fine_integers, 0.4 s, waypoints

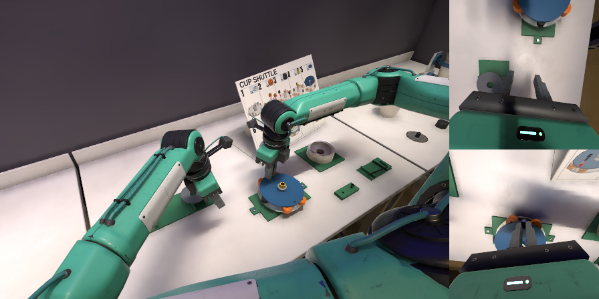R 495 100 919, -1 -1 -100, 38 -93 1, 9. L 471 299 947, -3 -35 -94, -100 9 0, 44. Base. Camera 80 485 1471, 68 -36 -64, -47 -88 0
49463,10029,91929,30710,6030,-220,903,47098,29920,94739,19248,-21144,3440,4419,0,0,0

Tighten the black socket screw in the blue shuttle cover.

49458,10031,91940,30631,6430,-224,1604,47108,29923,94732,19246,-21144,3442,4419,1,-9,0
